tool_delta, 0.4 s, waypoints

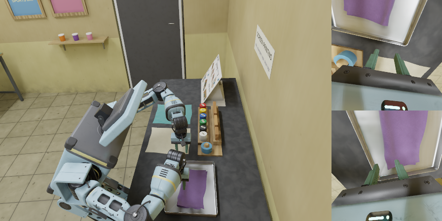R -22 1019 763, 0 100 0, 99 0 -12, 44. L 8 1018 1014, 0 100 0, -99 0 12, 44. Base. Camera 1112, -5 58 81, 100 9 0

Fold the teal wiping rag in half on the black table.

R501500500 L500500500 B494536501
